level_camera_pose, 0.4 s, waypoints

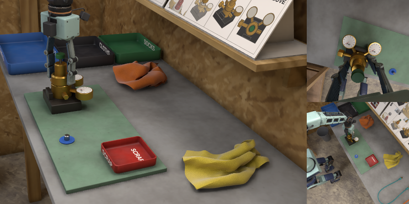R -240 498 1150, -1 100 -1, 84 1 -55, 67. Camera 609, 3 44 90, 100 -7 0
R440624537499600499584501445067

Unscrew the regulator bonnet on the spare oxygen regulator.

R440624537499600500582500442044
